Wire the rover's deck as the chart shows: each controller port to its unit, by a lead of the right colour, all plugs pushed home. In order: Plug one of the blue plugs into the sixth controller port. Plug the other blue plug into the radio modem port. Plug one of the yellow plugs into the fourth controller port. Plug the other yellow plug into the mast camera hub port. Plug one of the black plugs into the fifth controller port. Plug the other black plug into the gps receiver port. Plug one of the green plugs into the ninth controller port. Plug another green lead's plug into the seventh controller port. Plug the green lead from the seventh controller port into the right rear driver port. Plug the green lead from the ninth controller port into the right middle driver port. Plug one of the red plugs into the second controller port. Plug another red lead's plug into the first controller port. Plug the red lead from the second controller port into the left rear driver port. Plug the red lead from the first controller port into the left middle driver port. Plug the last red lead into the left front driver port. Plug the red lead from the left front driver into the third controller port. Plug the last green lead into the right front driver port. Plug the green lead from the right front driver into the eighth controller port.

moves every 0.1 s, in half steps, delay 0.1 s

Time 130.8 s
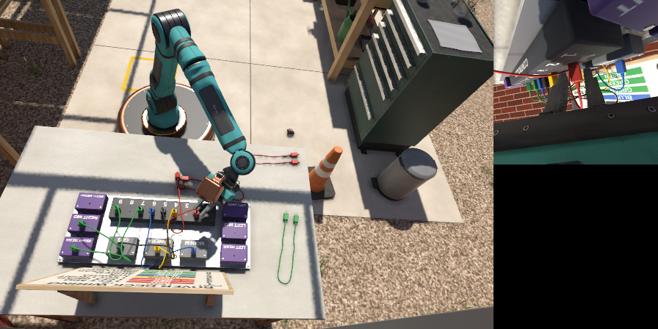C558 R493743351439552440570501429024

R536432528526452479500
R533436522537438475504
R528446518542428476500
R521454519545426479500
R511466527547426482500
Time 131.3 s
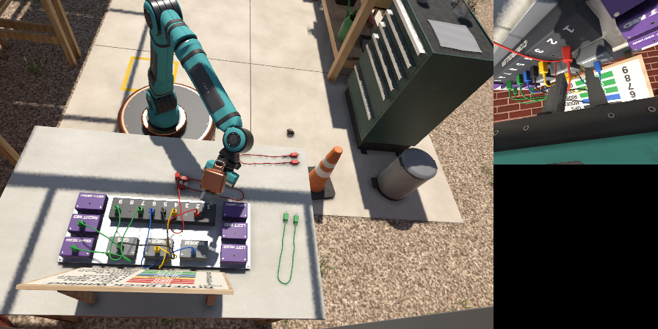C558 R500731356467570437589502455028

R501476536548426486500
R493490545549424491500
R486498553549424496500
R480508558551424502500
R473516558550426508500
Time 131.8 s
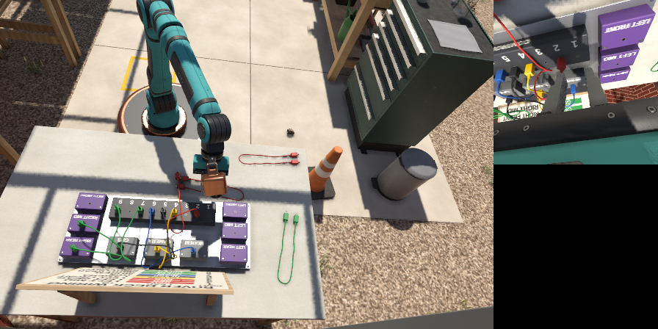C558 R501727363501590457600502507028

R464522560550426514500
R457524561548426521500
R451524563544426526500
R450524562542426530500
R451524558539426535500
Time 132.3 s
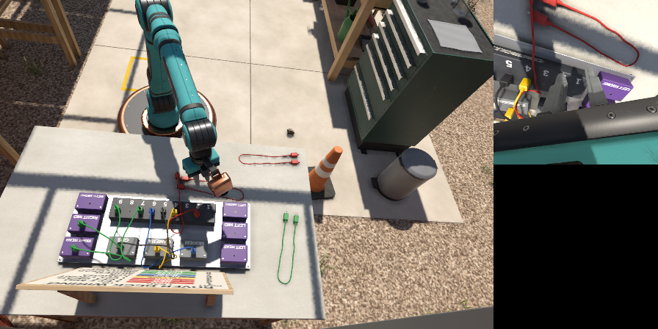C558 R493731375504600491582502557028

R455526555537426539504
R456530551533428543500
R460534548527428545500
R463538540521428548500
R470542532515430547500
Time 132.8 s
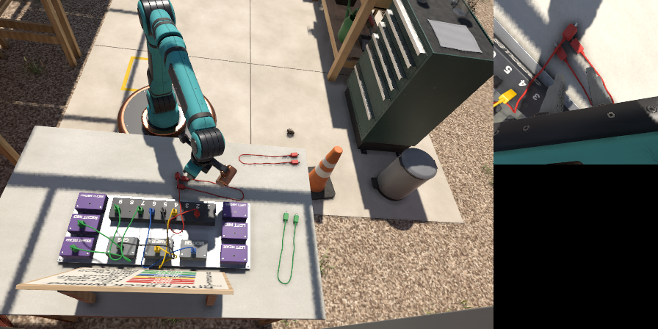C558 R485737385479597509546501589032

R475544523510440541500
R481544515507456531503
R488530510502474519500
R494516505500488510497
hold
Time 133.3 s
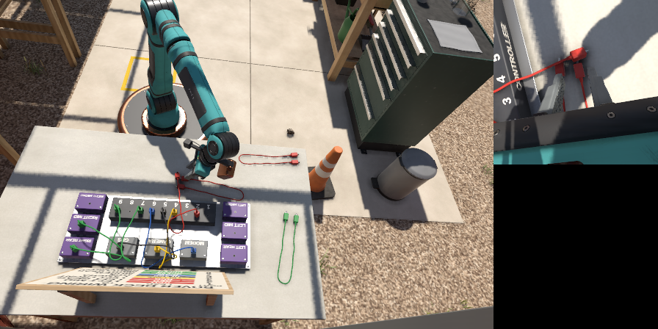C558 R479746390449586501503500600035

hold
hold
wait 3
R494522505502500499503
R488546507
R487566506502500499495
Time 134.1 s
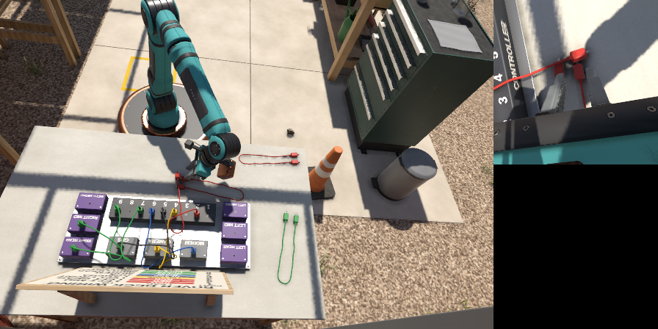C558 R479748390447585500502500600034

R490564503
R494544502
hold
hold
R498498501499498498472
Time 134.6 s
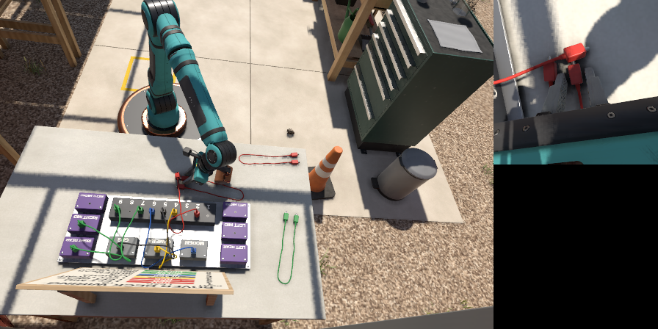C558 R477759391447585501502500600029

hold
hold
R498498501500500500500
hold
hold
